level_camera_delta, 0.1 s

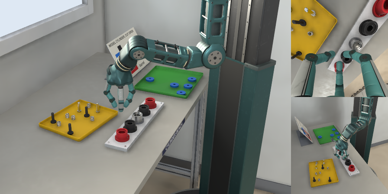R -87 663 1262, 0 100 0, 92 0 -40, 27, tips 0 -22 152, 18 10 152, -19 11 152. Base. Camera 1576, 0 45 90, 100 -1 0

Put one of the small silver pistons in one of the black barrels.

R461488541500502500495t500503500i496498499m504498498 B500500500
